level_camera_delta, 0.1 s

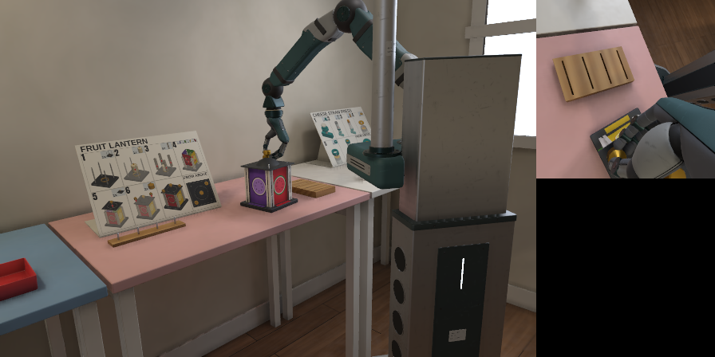R -11 262 1459, -56 80 22, 74 60 -30, 13, tips 16 34 123, 22 59 125, 4 65 126. Base. Camera 437, -1 24 97, 100 4 0

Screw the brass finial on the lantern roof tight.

R497499499500499500487t500504499i499497499m499496499 B500500500
